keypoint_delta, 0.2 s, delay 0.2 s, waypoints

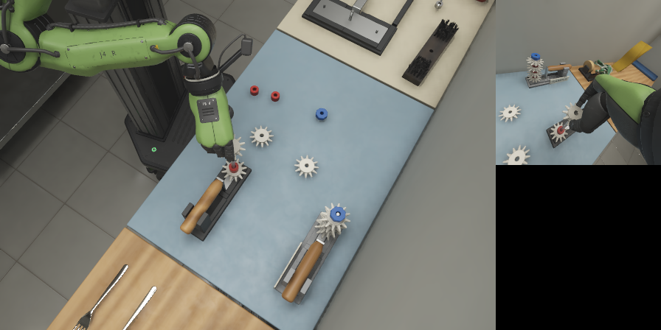R -44 735 328, 15 99 1, 6 0 -100, 19, tips 14 23 125, 14 70 126, 7 44 67, -10 42 59. Base. Camera 916, -1 93 36, 100 1 0

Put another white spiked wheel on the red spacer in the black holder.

R499513501499500487501501517t500507499i502492499m500500499r500500499
